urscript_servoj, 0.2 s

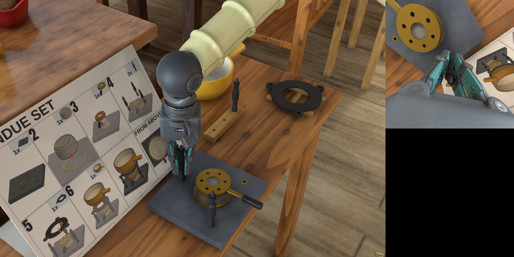R joints 121 -4 69 88 124 71 136, 628 295 79, 0 1 -100, 83 56 0, 14. Torso joints 479. Camera 216 824 770, 44 -61 -66, -81 -58 0
servoj([2.1179, -0.0629, 1.2038, 1.5391, 2.1656, 1.2403, 2.3783])
rq_move(224)
set_torso([0.479])

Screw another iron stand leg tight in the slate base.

servoj([2.1753, -0.0894, 1.1403, 1.5384, 2.2402, 1.1891, 2.7640])
rq_move(255)
